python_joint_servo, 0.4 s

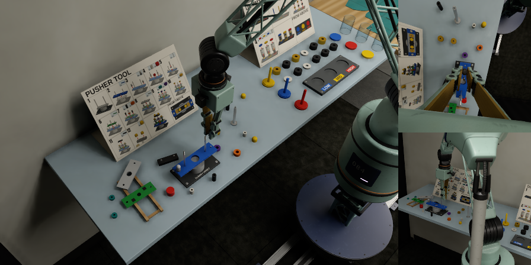R joints 38 29 112 0 39 -37, 576 -421 156, 1 0 -100, 0 100 0, 14. Torso joints 105. Base. Camera 1187 209 1197, -42 -48 -77, -75 66 0
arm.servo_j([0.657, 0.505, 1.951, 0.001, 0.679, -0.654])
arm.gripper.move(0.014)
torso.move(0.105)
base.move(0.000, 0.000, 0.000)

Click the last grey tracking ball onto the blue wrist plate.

arm.servo_j([0.658, 0.557, 1.977, 0.003, 0.610, -0.658])
arm.gripper.move(0.000)
